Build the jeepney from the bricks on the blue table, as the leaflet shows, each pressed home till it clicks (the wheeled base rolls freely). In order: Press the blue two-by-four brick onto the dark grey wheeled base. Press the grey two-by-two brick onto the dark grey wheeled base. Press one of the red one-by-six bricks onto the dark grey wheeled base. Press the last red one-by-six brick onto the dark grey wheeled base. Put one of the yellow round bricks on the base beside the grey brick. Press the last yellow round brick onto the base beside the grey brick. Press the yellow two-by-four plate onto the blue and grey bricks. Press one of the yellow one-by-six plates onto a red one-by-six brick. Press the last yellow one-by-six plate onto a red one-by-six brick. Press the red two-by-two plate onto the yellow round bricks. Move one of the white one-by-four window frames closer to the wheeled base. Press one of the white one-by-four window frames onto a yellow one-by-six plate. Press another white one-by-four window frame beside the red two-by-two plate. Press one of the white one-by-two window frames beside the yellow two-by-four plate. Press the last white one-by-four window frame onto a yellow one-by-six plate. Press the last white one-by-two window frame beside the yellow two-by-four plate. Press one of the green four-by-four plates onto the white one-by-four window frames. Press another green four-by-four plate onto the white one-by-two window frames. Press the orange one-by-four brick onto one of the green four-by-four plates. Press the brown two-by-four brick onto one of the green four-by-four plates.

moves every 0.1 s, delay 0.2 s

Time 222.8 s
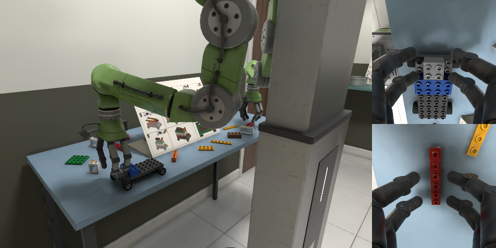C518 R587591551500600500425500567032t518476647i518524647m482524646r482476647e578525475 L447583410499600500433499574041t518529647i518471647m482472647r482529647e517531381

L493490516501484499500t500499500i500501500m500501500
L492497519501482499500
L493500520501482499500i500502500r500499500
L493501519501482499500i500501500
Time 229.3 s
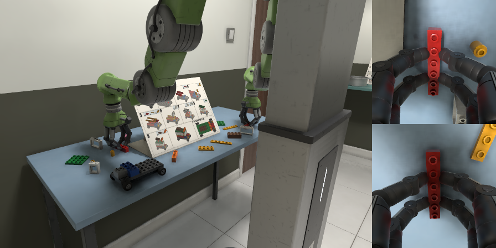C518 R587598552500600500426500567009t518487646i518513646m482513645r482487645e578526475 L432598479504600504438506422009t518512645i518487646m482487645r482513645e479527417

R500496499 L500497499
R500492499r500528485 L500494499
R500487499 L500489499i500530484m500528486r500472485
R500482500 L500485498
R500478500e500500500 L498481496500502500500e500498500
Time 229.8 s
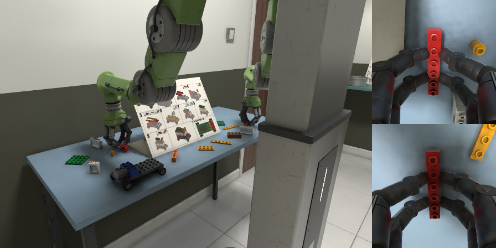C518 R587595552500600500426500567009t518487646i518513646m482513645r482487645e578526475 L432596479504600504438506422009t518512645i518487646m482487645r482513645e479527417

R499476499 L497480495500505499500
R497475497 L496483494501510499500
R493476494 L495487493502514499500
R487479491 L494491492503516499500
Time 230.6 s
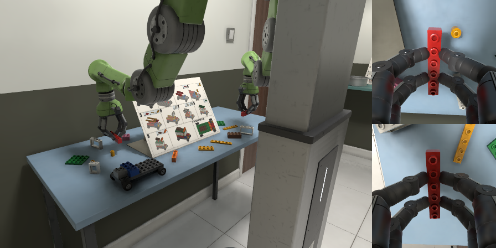C518 R579579547500600501427499568009t518487646i518513646m482513645r482487645e576524469 L429585475508599508417511446009t518512645i518487646m482487645r482513645e477526414

R472498481 L495498493504516499500
R472499481499501500500 L495498493504516500500
R472499481499502500500 L495499492504516500500
R473499479 L495498493504517500500
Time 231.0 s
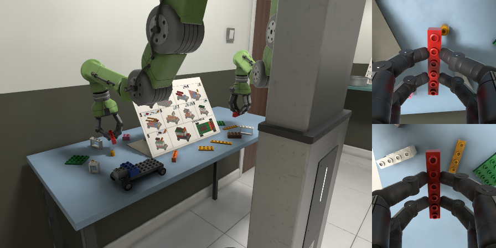C518 R567578539500600501428499569009t518487645i518513646m482513645r482487645e575523463 L426585472511599511406514468009t518512645i518487646m482487645r482513645e476526412

R473499478500501501500 L496498493504517500500
R473500476500501501500 L495497493504516500500
R473500475 L495498493505516500500
R474499474500501501500i500472485m500473486r500527486 L495498493505516501500
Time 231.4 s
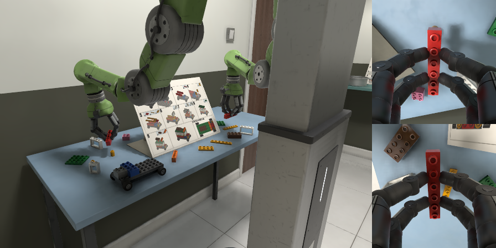C518 R555578530500600501429499571009t518487645i518513646m482513645r482487645e575522456 L424584470514598514402516493009t518512645i518487646m482487645r482513645e474526411

R474500473e506501488 L496499492505516501500e499499498
R474500473 L496498492505516501500
R474500473499501501500 L496498493505516501500
R475500473 L495498493505516501500t500480490i500529485m500527486r500473486
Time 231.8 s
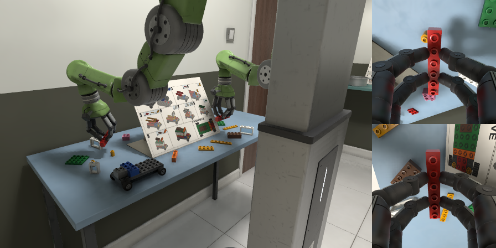C518 R543578519500600501430499571009t518487645i518513646m482513645r482487645e578522450 L422583467517597518403514517009t518512645i518487646m482487645r482513645e473526410

R475500474 L495498493505516501500
R474500474 L496498494505515501500
R501500500500500500500 L501499500500500500500
R500500499
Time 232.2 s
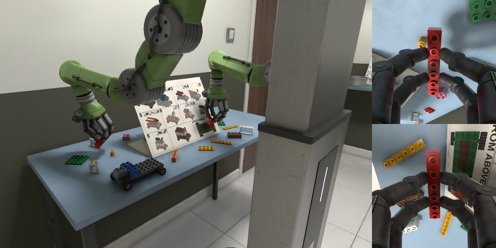C518 R536578512500600501431499572009t518487645i518513646m482513645r482488645e580521449 L421583465519596519406512533009t518512645i518487646m482487645r482513645e472525409

hold
hold
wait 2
Re500503501
Re499509501 Le499501500
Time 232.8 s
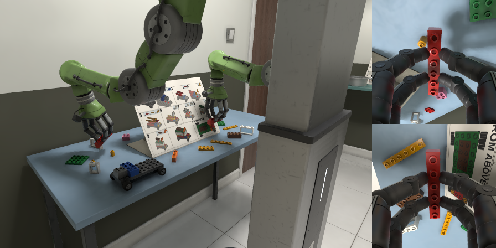C518 R536578512500600501431499572009t518487645i518513646m482513645r482488645e580521449 L421583465520596519406512533009t518512645i518487646m482487645r482513645e472525409

Re499512501 Le499499500
hold
hold
hold
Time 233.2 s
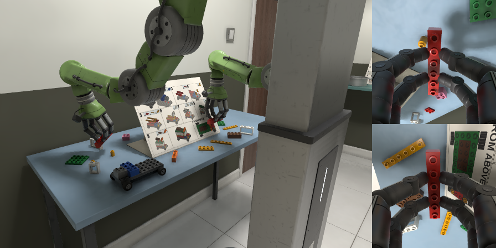C518 R536578512500600501431499572009t518487645i518513646m482513645r482488645e580525449 L421583465520596519406512533009t518512645i518487646m482487645r482513645e472525409

B498500500
B488500500
L501499499 B473500500
B461500500
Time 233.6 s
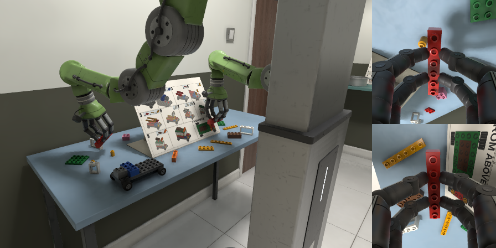C518 R536579511500600500431500572009t518487645i518513646m482513645r482488645e581525448 L421583464520596519406513533009t518512645i518487646m482487645r482513645e473525408

B460500500
B470500500
B486500500
hold
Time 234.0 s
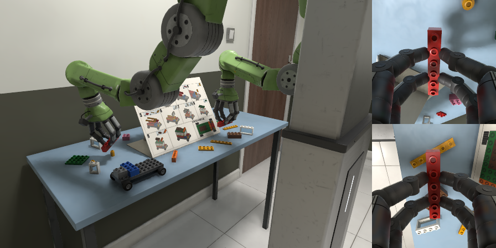C518 R549577498499600501431498572009t518487645i518513646m482513645r482488645e591525436 L434582451519596520406511533009t518512645i518487646m482487645r482513645e484525396

hold
hold
hold
hold
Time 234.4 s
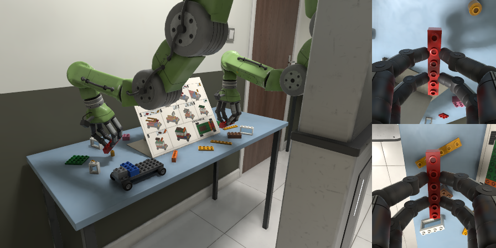C518 R546579501500600500431500572009t518487645i518513646m482513645r482488645e591525437 L431584454520596519406513533009t518512645i518487646m482487645r482513645e483525397

hold
hold
hold
hold
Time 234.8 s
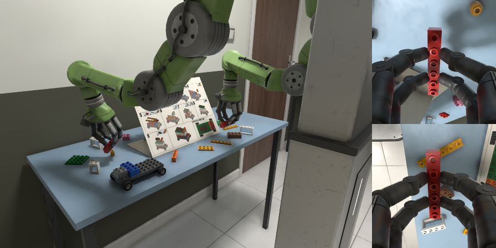C518 R548578499499600501431499572009t518487645i518513646m482513645r482488645e592525436 L433583452519596520406512533009t518512645i518487646m482487645r482513645e484525396

L500500500
R499499499 L505499497500501501500
R496499497 L510497494499503502500
R490499497 L515497491498506504500
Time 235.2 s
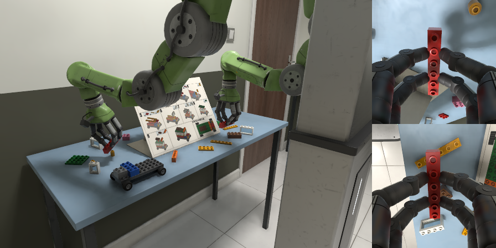C518 R547578500500600500431500572009t518487645i518513646m482513645r482488645e591525437 L433583452519596519406512533009t518512645i518487646m482487645r482513645e484526396

R485499498 L520497490498509505500
R481500499 L524497489497511505500
R478500499 L526497487496512505500
R477499498500501501500 L527497486496512505500
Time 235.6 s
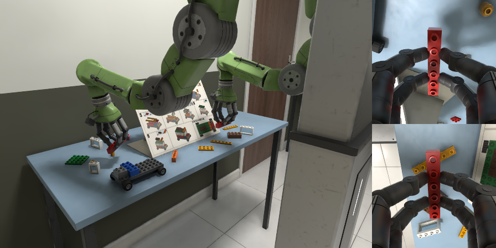C518 R541578499500600501431500572009t518487645i518513646m482513645r482488645e590525440 L440582448514598514410507544009t518512645i518487646m482487645r482513645e492528392

R478499497 L528496485496512505500
R478499497 L528496485496513505500
R478499498499500501500 L528497485496513505500
R479499498 L527497486495512505500
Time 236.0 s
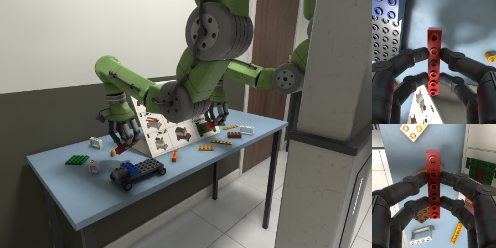C518 R531578498500600501431499573009t518487645i518513646m482513645r482488645e586524444 L452581442508599507419503559009t518512645i518487646m482487645r482513645e502531386

R482499498 L526499486495511504500
R487499498 L522502488495510503500
R492499498 L518507490496508502500
L511510494498505501500
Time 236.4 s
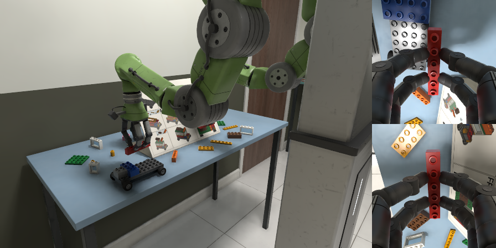C518 R523578498499600500431500573009t518487645i518513646m482513645r482488645e581524447 L462580436502600499430502571009t518512645i518487646m482487645r482513645e511532380

L505512497
L502511500
L501510500500500500500
L500507499
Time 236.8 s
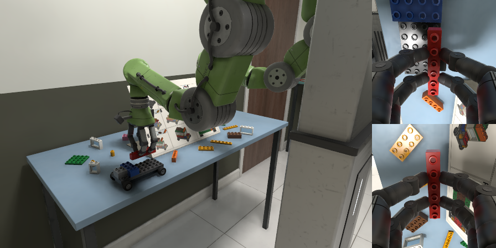C518 R522578497499600500431499573009t518487645i518513646m482513645r482488645e581524448 L465585434501600497433503574009t518512645i518487646m482487645r482513645e513532378

L501504499
hold
hold
hold
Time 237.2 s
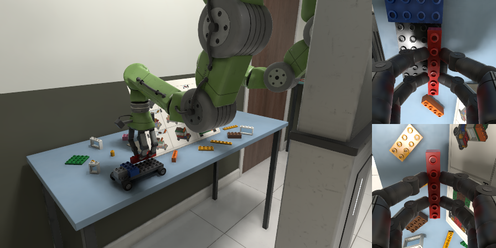C518 R522578497499600500431499573009t518487645i518513646m482513645r482488645e581524448 L465587434501600497433503574009t518512645i518487646m482487645r482513645e513533377

hold
hold
R501500500i500471484r500526487
hold
R501500499
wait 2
Lt500479489i500529484m500527485r500474487
hold
L500500499
hold
L500501499
L499502498
L499502498500501500500
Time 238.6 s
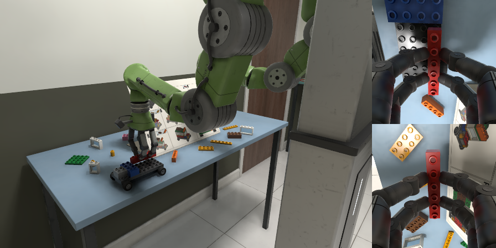C518 R522578497499600500431499573009t518487645i518513646m482513645r482487645e581524448 L465587434501600497433503574009t518512645i518487646m482487645r482513645e513533377

L499502498
hold
L500501499
L500501499
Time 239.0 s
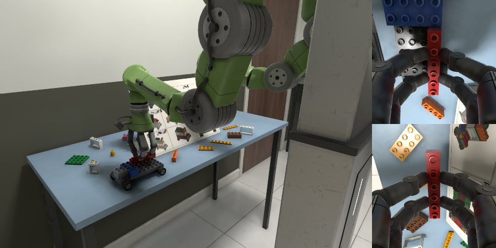C518 R522578497499600500431499573009t518487645i518513646m482513645r482487645e581524448 L464589434501600497434503575009t518512645i518487646m482487645r482513645e513533377

hold
hold
hold
hold
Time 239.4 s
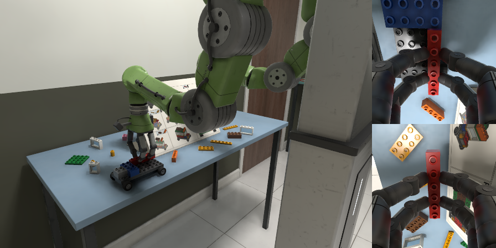C518 R522578497499600500431499573009t518487645i518513646m482513645r482487645e581524448 L464589433501600497434503575009t518512645i518487646m482487645r482513645e513533377

hold
L501500499
hold
L500501499
L500501500
hold
L501501499
hold
L501501499
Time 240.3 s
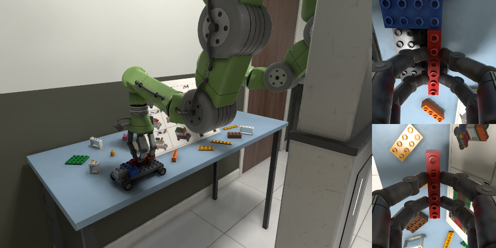C518 R522578497499600500431499573009t518487645i518513646m482513645r482487645e581524448 L464590434501600497434503575009t518512645i518487646m482487645r482513645e513533377

hold
hold
hold
L501502499
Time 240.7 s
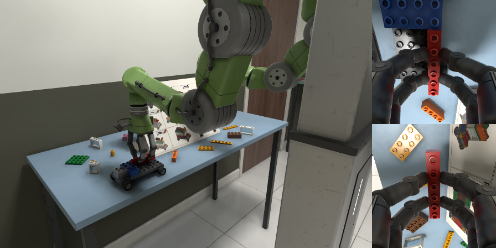C518 R523578497499600500431499573009t518487645i518513646m482513645r482487645e581524448 L464590434501600497434502575009t518512645i518487646m482487645r482513645e513533377

hold
L501503499
L501504498
L501505498500500500500
L501507498m500528485r500473486
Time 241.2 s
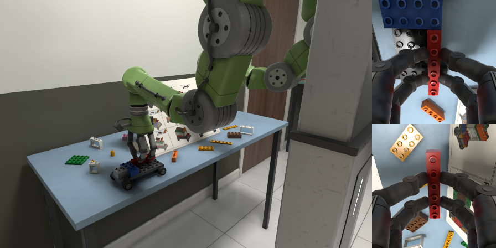C518 R523578497499600500431499573009t518487645i518513646m482513645r482487645e581524448 L464590434501600497434502575009t518512645i518487645m482487645r482513645e513533377

L501508498
L502508498t500478488i500530483r500472486
L502508498
L502509498
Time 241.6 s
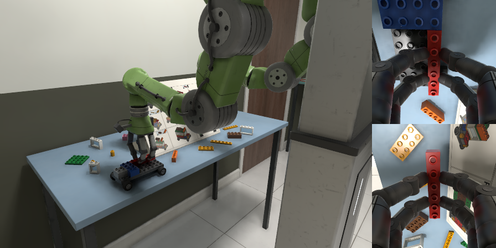C518 R523578497499600500431499573009t518487645i518513646m482513645r482487645e581524448 L464591434500600498434502575009t518512645i518487645m482487645r482513645e513533377

L502510497t500479490i500531483m500529484r500470484
L502511497
hold
L501512496
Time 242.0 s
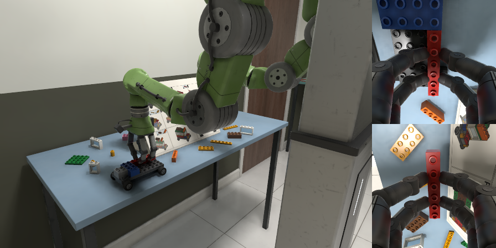C518 R523578497499600500431499573009t518487645i518513646m482513645r482487645e581524448 L464591434500600498434501575009t519512645i518487645m482487645r482513645e513533377

hold
hold
L502512497
hold
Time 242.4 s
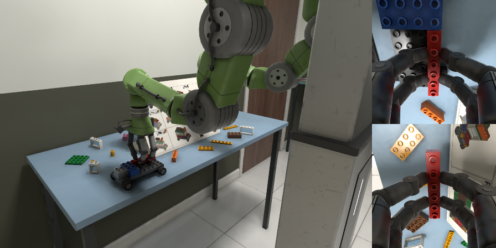C518 R523578497499600500431499573009t518487645i518513646m482513645r482487645e581524448 L464591434500600498434501575009t519512645i518487645m482487645r482512645e513533377

hold
hold
L501511497
L501510497
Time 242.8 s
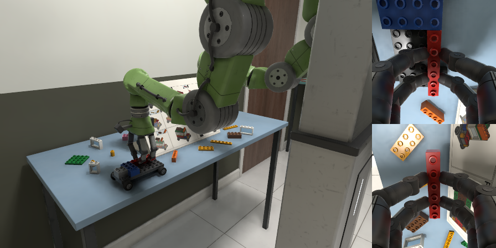C518 R523578497499600500431499573009t518487645i518513646m482513645r482487645e581524448 L464591434500600498434501575009t519512645i518487645m482487645r482512645e513533377

L501508497
L501506498
L500505498
L500503498
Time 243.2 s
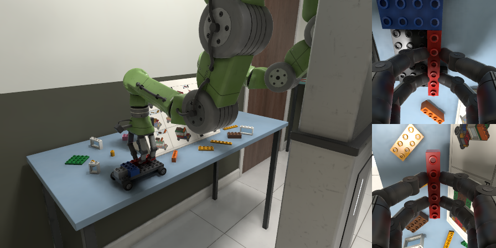C518 R523578497499600500431499573009t518487645i518513646m482513645r482487645e581524448 L464591434500600498434502575009t519512645i518487645m482487645r482512645e513533377

L500502499
Lt500484492i500524488m500523489r500477489
L501501499t500494498i500509497m500508497r500492497
Lt500501500i500499500m500499500r500501500
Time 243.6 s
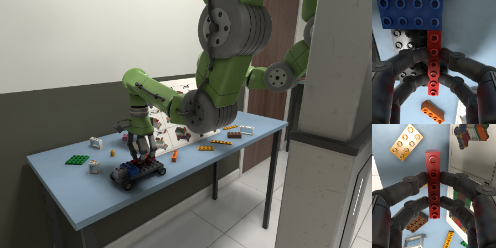C518 R523578497499600500431499573009t518487645i518513646m482513645r482487645e581524448 L464591433500600498434502575009t519512645i518487645m482487645r482513645e513533377

Lt500501500
Lt500502500i500499500m500499500r500501500
Lt500502500i500499500m500499500r500502500
Lt500503500i500497500m500497500r500503500
hold
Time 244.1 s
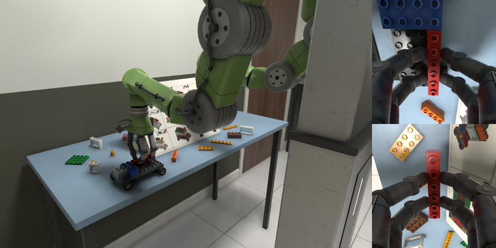C518 R522578498499600500431499573009t518487645i518513646m482513645r482487645e581524448 L464591433501600497434502575014t519515646i518485646m482485645r482515645e513533377

L500500500m500499500
Lt500502500i500498500m500498500r500502500
Lm500498501r500502501
Lt500502501i500498501m500497501r500502501
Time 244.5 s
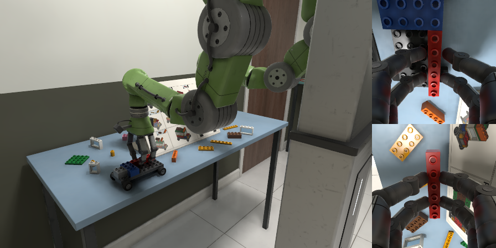C518 R522578497499600500431499573009t518487645i518513646m482513645r482487645e581524448 L464591433501600497434502575019t519517646i518482646m482483645r482518645e513533377

Lr500502501
hold
Lt500501500
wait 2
L501497499
L501493499501500500500
L501488500
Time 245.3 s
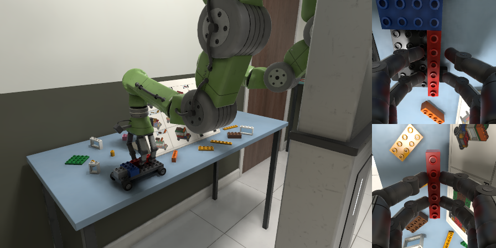C518 R522578497499600500431499573009t518487645i518513646m482513645r482487645e581524448 L464591433501600497434502575024t519520647i518480647m482480646r482520646e513533377

L500483500501501501500
L498479500501503501500
L496476501501505500500
L490480502501511500500
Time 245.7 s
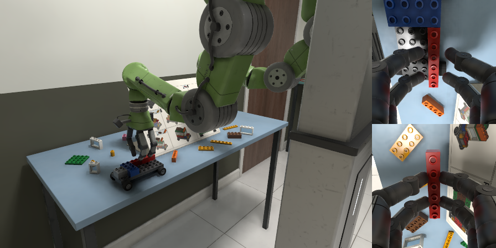C518 R522578497499600500431499573009t518487645i518513646m482513645r482487645e581524448 L463583434500600499436500577024t519521647i518480647m482480646r482520646e513532377

L486487503501516500500
L484493504500518500500
L484497504500518500500i500499500m500499500r500501500
L484499504500518500500
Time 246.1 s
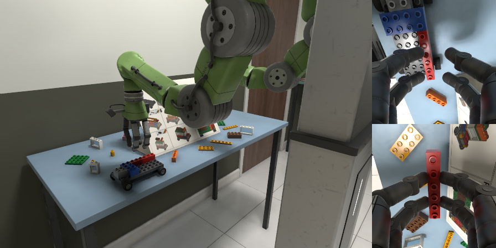C518 R522578497499600500431499573009t518487645i518513646m482513645r482487645e581524448 L458578435500600500452500588024t519521647i518480647m482480646r482520646e510531380

L485500503500518500500
L485501503500517501500
L485501504500518501500
L485500504500518500500
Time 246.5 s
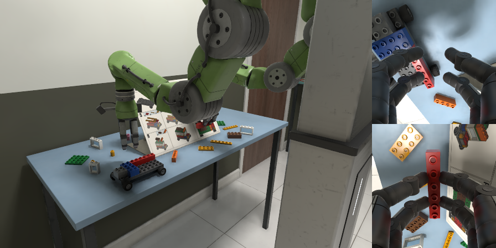C518 R522578497499600500431499573009t518487645i518513646m482513645r482487645e581524448 L451578437500600500476500597025t519521647i518479647m482479646r482521647e505529384

L485499503501518500500
L485500503501518501500
L485501503500518501500t500501500
L485501503500518500500
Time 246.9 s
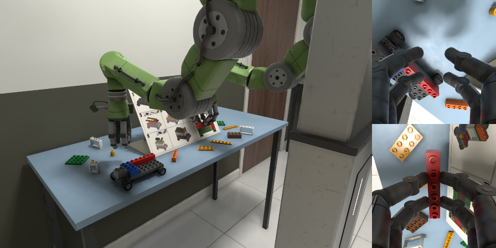C518 R522578497499600500431499573009t518487645i518513646m482513645r482487645e581524448 L445579439500600500503500600025t519521647i518479647m482479646r482521647e501528388

L484499503500518500500
L484499504500517500500
L484500504501517501500
L484501504501518501500
